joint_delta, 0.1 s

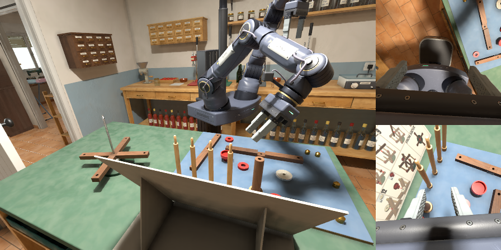R joints -12 53 -48 61 -20 83 -67, 508 -454 206, -39 -51 -77, -79 61 0, 44. L joints -46 27 2 59 -15 108 45, 378 -8 469, 0 0 -100, 0 -100 0, 110. Torso joints 592. Base. Camera 766 -880 459, -74 53 -42, 61 79 -7

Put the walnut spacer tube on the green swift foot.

R483543515486456450460500 L500500500499500501500500 B500500500
